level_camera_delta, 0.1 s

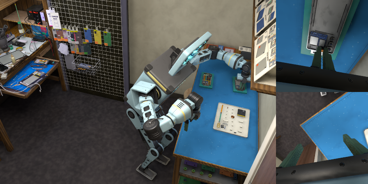R 338 1272 1188, 0 100 0, 61 0 79, 110. L 864 1437 1753, 0 100 0, 97 0 -23, 6. Base. Camera 2329, 0 65 76, 100 0 0

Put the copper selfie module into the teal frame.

R500500500 L499502501500500500499 B500500500
